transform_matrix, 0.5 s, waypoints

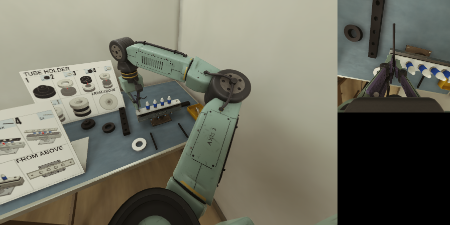R 699 7 141, 0 0 -100, 35 -94 0, 4. Base. Head -16 43. Camera 235 -23 493, 70 -20 -68, -28 -96 0
matrix: 0.936 0.351 0.004 0.699 0.351 -0.937 0.002 0.007 0.004 0.000 -1.000 0.141; gripper: 0.004
base: 0.000 0.000 0.000
head: -0.281 0.749

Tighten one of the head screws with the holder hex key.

matrix: 0.999 -0.047 0.005 0.700 -0.047 -0.999 0.003 0.003 0.005 -0.003 -1.000 0.136; gripper: 0.000
